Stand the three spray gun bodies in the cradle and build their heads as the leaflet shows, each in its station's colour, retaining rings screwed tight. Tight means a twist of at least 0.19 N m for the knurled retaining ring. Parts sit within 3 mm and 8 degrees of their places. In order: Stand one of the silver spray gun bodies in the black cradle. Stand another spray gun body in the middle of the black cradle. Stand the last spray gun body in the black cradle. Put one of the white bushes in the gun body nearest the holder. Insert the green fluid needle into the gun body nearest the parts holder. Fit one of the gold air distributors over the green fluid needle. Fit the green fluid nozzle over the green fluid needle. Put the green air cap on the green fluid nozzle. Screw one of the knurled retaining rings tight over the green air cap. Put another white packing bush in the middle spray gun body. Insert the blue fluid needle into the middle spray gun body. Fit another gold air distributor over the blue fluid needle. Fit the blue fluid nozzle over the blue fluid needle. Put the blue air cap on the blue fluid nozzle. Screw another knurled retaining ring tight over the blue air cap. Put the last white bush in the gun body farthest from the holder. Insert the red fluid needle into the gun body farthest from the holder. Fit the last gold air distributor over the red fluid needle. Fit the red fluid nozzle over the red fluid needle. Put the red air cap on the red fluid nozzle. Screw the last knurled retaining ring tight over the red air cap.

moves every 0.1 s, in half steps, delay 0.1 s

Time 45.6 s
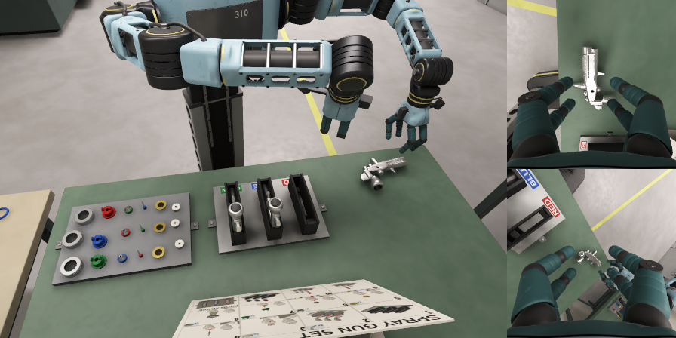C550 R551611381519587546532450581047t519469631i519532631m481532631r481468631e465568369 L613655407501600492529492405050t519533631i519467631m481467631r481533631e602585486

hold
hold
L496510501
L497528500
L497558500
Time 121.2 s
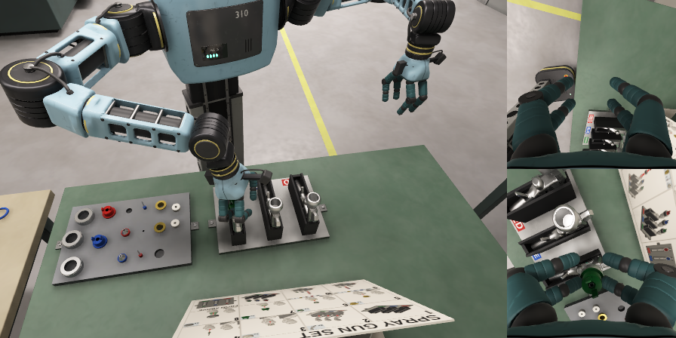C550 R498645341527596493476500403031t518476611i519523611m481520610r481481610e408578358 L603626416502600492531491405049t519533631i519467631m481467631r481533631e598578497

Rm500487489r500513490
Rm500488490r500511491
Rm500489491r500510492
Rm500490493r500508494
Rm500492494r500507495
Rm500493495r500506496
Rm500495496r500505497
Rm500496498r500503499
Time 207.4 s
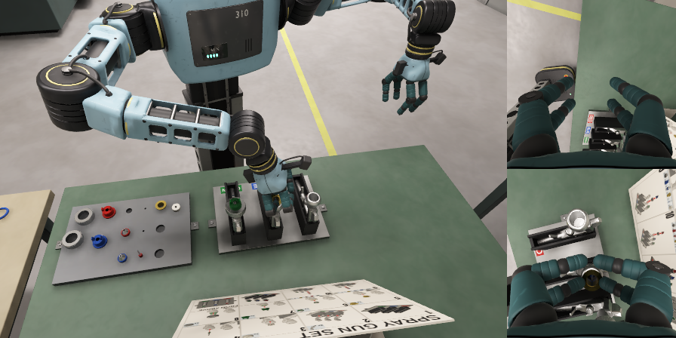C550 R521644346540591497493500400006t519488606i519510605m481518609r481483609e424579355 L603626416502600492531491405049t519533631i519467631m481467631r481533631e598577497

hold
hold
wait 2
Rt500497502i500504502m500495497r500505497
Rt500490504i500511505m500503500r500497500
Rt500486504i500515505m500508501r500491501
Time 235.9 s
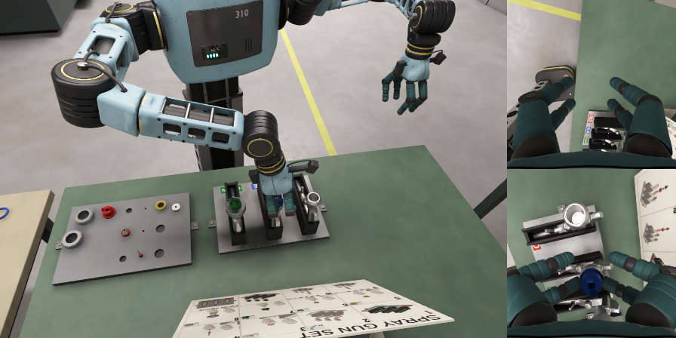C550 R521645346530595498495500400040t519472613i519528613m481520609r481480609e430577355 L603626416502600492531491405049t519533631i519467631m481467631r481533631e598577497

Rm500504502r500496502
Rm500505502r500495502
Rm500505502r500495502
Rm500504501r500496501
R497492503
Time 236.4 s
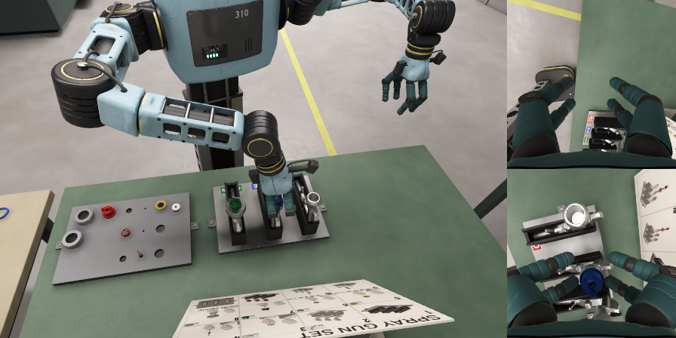C550 R521645346530595498495500400040t519472613i519528613m481526612r481474612e430577355 L603626416502600492531491405049t519533631i519467631m481467631r481533631e598577497

R497478503
R486458502501502501500
R469438498501506501500
R436442498503514503500
R402462496503522506500
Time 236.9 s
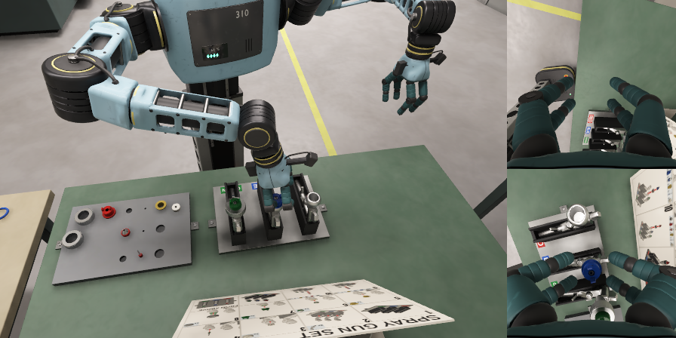C550 R519638346529596498493500400040t519472613i519528613m481528612r481473612e428574355 L603626416502600492531491405049t519533631i519467631m481467631r481533631e598577497

R376486493502526509500
R363496491502530509500
R362500492504530510500e394494528
R362502492504532510500e393494536
R363506494504532510500
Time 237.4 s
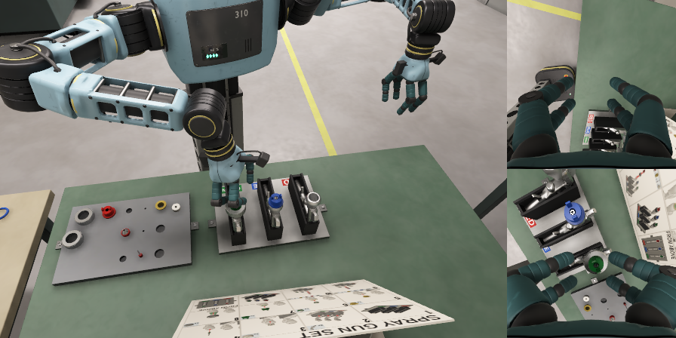C550 R492635344524597494473500404040t519472613i519528613m481528612r481473612e406571359 L603626416502600492531491405049t519533631i519467631m481467631r481533631e598577497

R363508494504532510500
R363516494505532509500
R364522492505532509500
R367530492506532510500
R367538492506530510500
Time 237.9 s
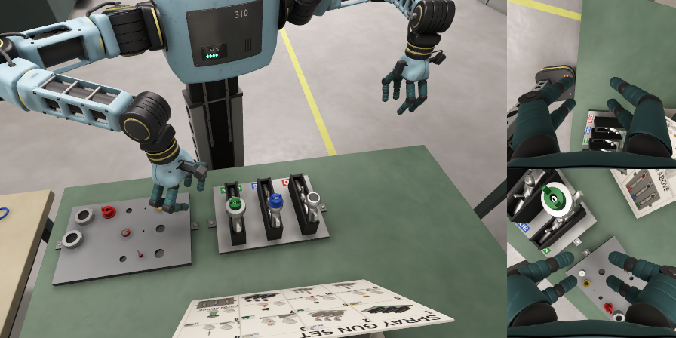C550 R463637342517598491450501413040t519472613i519528613m481528612r481473612e384574370 L603626416502600492531491405049t519533631i519467631m481467631r481533631e598577497

R369544494508530509500
R370546495507532507500
R370548495507532507500
R371550494505532509500
R371552494507532507500
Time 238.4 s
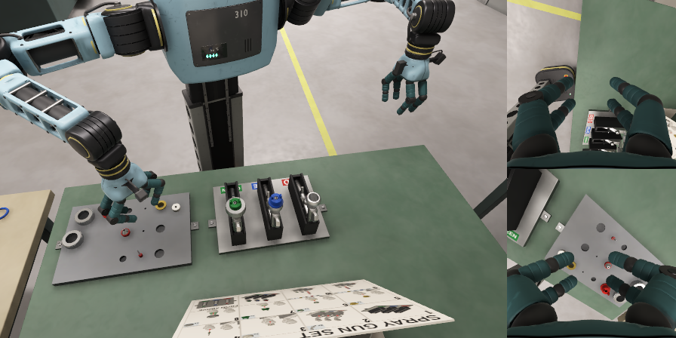C550 R435647340511599493432502427040t519472613i519528613m481528612r481472612e369581386 L603626416502600492531491405049t519533631i519467631m481467631r481533631e598577497

R371550494507532507500
R371550494507532507500
R370550495505530509500e483518550
R371550494505530509500e486516542
R373550496507530507500e490514533
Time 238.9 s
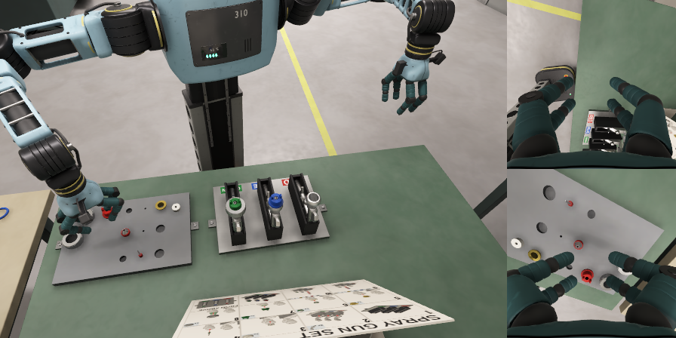C550 R408658338505600497417502445040t519472613i519528613m481528612r481472612e362585400 L603626416502600492531491405049t519533631i519467631m481467631r481533631e598577497

R383556495507528507500e495506518
R400566496504526507500
R429564496503518506500
R459554499
R483534502
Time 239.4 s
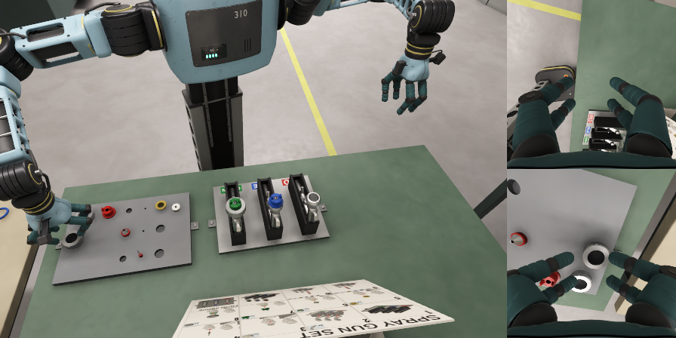C550 R386671337501600501408501461040t519472613i519528613m481528612r481472612e361587404 L603626416502600492531491405049t519533631i519467631m481467631r481533631e598578497

hold
R500504503
hold
hold
hold
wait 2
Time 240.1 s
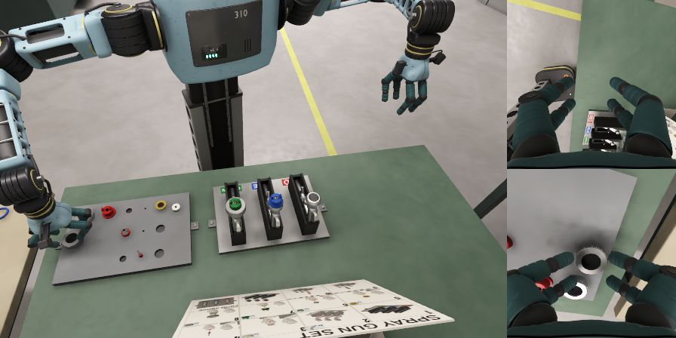C550 R385674337500600500408500462040t519472613i519528613m481528612r481472612e361587402 L603626416502600492531491405049t519533631i519467631m481467631r481533631e598578497

hold
hold
R501500501
hold
hold
R500498503
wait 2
R501504501
R500510500
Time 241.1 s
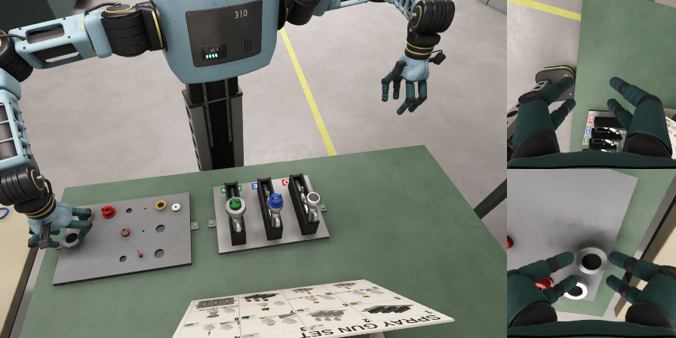C550 R385674337500600500408500462040t519472613i519528613m481528612r481472612e361587402 L603626416502600492531491405049t519533631i519467631m481467631r481533631e598578497

R499518501
R496526501
R497528503
R499526501
R500516500
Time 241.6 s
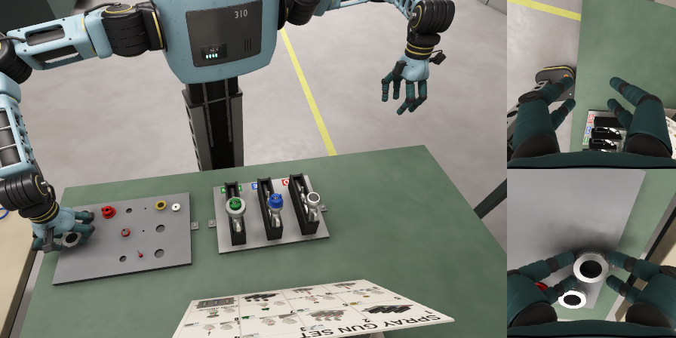C550 R385679337500600500408500462040t519472613i519528613m481528612r481472612e362586400 L603626416502600492531491405049t519533631i519467631m481467631r481533631e598578497

hold
hold
R500500503
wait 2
Rt500504497i500496497m500496497r500504497
Rt500504499i500494498m500494498r500506498
Rt500511494i500483491m500483491r500517491
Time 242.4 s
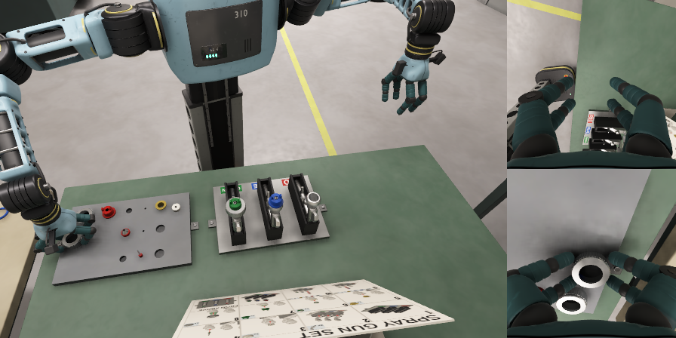C550 R385681337500600500408500462039t519473612i519528612m481527612r481473612e363586399 L603626416502600492531491405049t519533631i519467631m481467631r481533631e598578497

Rt500516489i500477483m500477483r500523483
Rt500500499i500496497m500496497r500504497
Rt500505497i500489493m500488493r500512493
R500496503t500510494i500482487m500482487r500519487
R500486503t500513492i500480485m500480485r500521484
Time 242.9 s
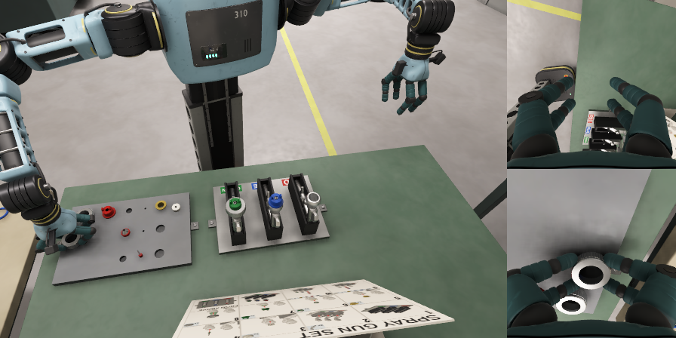C550 R385681337500600500408500462028t519477609i519521609m481521609r481478609e363586399 L603626416502600492531491405049t519533631i519467631m481467631r481533631e598578497

R501468501r500521484
R510442502500496500500i500481486m500481486r500520485
R524422503500488500500t500511494i500482487m500482487
R556420506500468500500r500519486
R587426508500450500500
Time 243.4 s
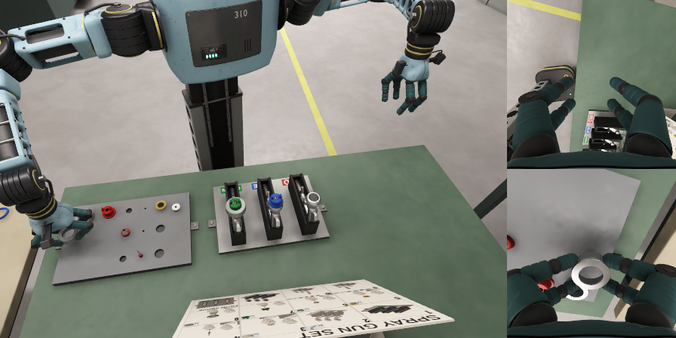C550 R386673337500600500409500459026t519478608i519520608m481520608r481479608e361586402 L603626416502600492531491405049t519533631i519467631m481467631r481533631e598578497

R610438509500436500500
R618444510501432501500
R623448511503430500500i500483488
R623448511501430499500
R623448511501428499500
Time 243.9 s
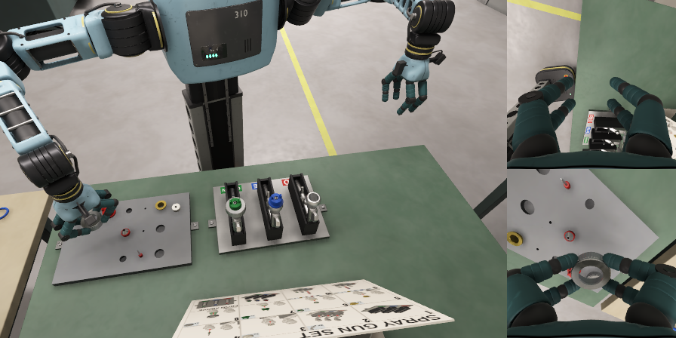C550 R408659338499600500434499424026t519478608i519520608m481520608r481479608e363585397 L603626416502600492531491405049t519533631i519467631m481467631r481533631e598578497

R623448511501428499500
R623448511501430499500
R621448510500430497500
R620448511500430497500e567472424
R620448511501430499500
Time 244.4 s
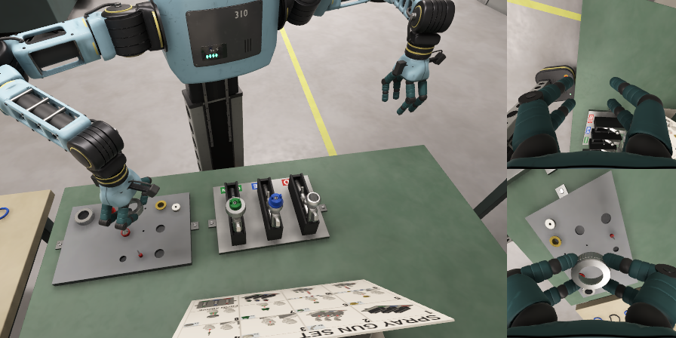C550 R435647340499600500482500402026t519478608i519520608m481520608r481479608e372581382 L603626416502600492531491405049t519533631i519467631m481467631r481533631e598578497

R621450510500430500500
R623454511501430499500
R625462511500430497500
R625468511500430497500e602476444
R628476512500430497500e611478450
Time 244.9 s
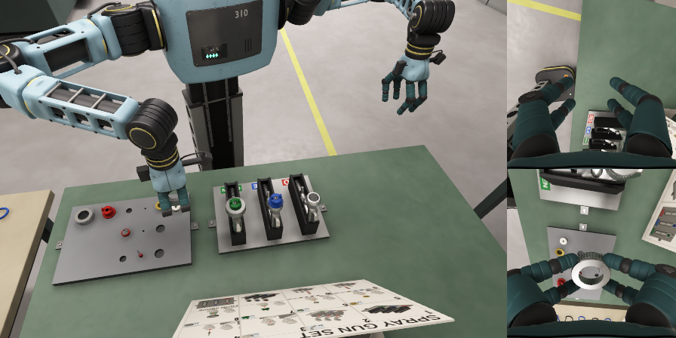C550 R462637342499600500535501406026t519478608i519520608m481520608r481479608e390575366 L603626416502600492531491405049t519533631i519467631m481467631r481533631e598577497

R628484512500430497500e617484457
R631492512500430497500e622490466
R630496510499430499500t500510495m500483488
R630498510499430499500
R625500511499432499500
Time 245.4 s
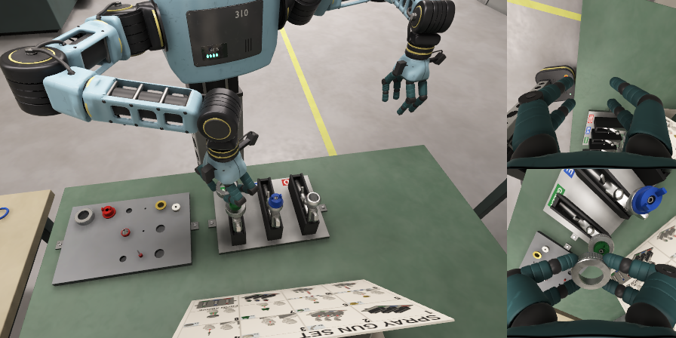C550 R491634344499600501578501437026t519478608i519520608m481520608r481479608e416572357 L603626416502600492531491405049t519533631i519467631m481467631r481533631e598577497

R616510509499436496500
R599520508499446496500
R563530505499464496500
R531530502
R507520499497494497500
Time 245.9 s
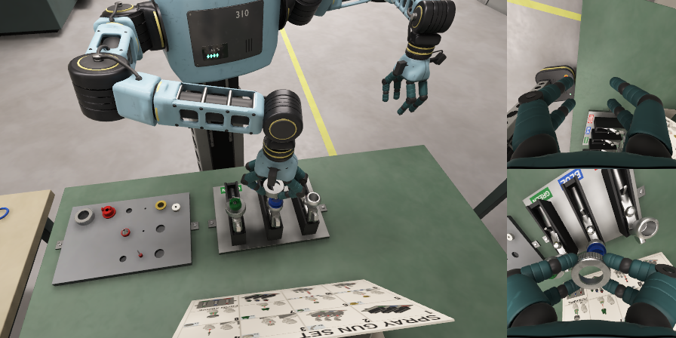C550 R515637346499600501597501477026t519478608i519520608m481520608r481479608e439574357 L603626416502600492531491405049t519533631i519467631m481467631r481533631e598577497

R497510500
hold
hold
hold
hold
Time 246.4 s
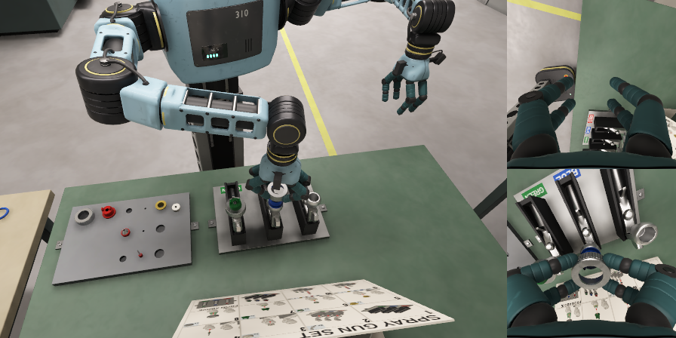C550 R516640346500600500598500480026t519478608i519520608m481520608r481479608e440576357 L603626416502600492531491405049t519533631i519467631m481467631r481533631e598577497

hold
hold
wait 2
R494498500
hold
hold
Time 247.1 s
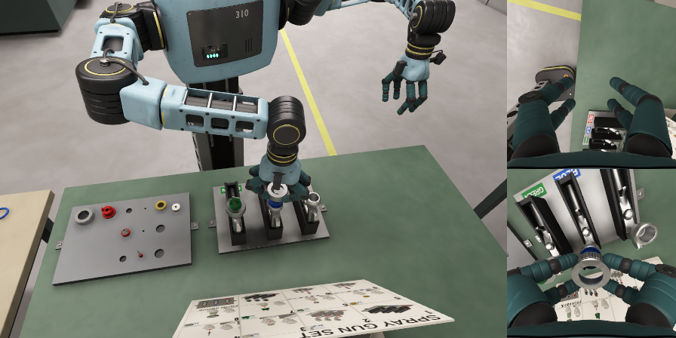C550 R516640346500600500598500480026t519478608i519520608m481520608r481479608e440576357 L603626416502600492531491405049t519533631i519467631m481467631r481533631e598577497

hold
R496500501
R496508501
R496518501
R497530500
R497536500
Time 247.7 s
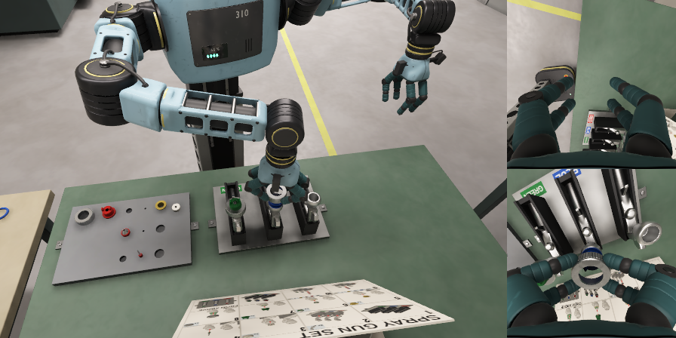C550 R515641346500600500598500480026t519478608i519520608m481520608r481479608e440576357 L603626416502600492531491405049t519533631i519467631m481467631r481533631e598577497

R497534500
R496528501
R496522501500500500500
R497516503500508500500
R499510501500544500500
